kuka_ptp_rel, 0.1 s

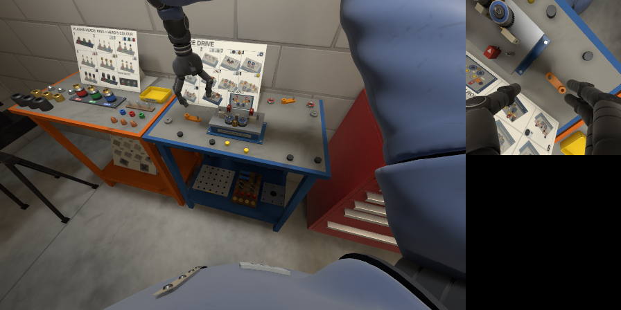R joints 116 5 -111 84 -78 25 56, 805 103 125, 2 -7 -100, -34 94 -7, 85, tips 0 -55 176, 15 53 178, -15 53 178. Torso joints 605. Base. Camera 135 -8 535, 63 -4 -78, -7 -100 0

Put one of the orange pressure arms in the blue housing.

PTP_REL {A1 0.64, A2 -1.97, A3 -2.49, A4 -1.55, A5 1.81, A6 2.41, A7 9.87}
GRIP(85.3)
